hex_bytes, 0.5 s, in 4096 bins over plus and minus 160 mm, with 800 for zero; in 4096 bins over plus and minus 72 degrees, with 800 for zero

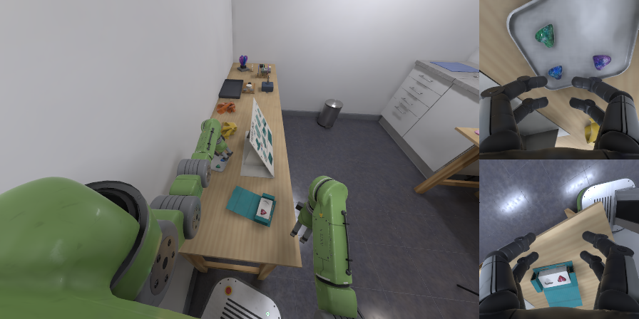R 245 640 233, 0 100 0, -57 0 -82, 72, tips 18 -44 146, 18 44 146, -18 44 147, -18 -44 147. L -100 704 682, 15 97 19, -79 0 61, 33, tips 18 25 131, 18 -24 130, -18 -24 130, -18 24 131. Base. Head 24 47. Camera 736, 0 74 68, 100 0 0

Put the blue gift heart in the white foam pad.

8008008008008008006CF8008008008008008008008008008008008007FF7EB811800800800BD7800800800800800800800800800800800800800800800800800
